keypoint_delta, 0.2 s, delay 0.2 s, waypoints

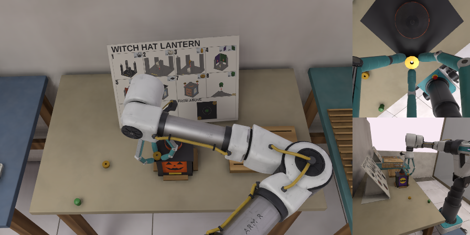R -99 913 474, 0 100 0, 26 0 -97, 25, tips 0 -17 198, 16 11 199, -16 11 198. Base. Camera 1048, -4 83 55, 100 4 0

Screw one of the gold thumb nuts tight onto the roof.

R500500499467499478532500522t500498500i501500500m499501500 B500501500
